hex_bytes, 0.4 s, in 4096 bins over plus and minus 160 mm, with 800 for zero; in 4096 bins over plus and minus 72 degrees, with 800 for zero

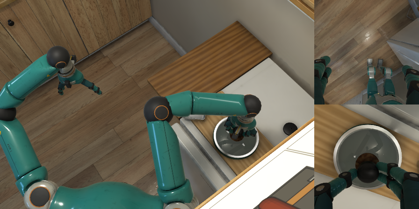R 224 1201 437, 0 100 0, -88 0 47, 32, tips 0 -24 145, 12 25 146, -12 25 147. L -383 1077 575, 0 100 0, 100 0 -10, 126, tips 0 75 145, 12 -74 147, -12 -74 147. Base. Camera 2141, -7 90 42, 100 8 0

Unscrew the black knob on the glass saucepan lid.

80C8027EA7FC801ADBA3D8007A180580084C80480084C804800800800800800800000800800800800800800800800800800800800
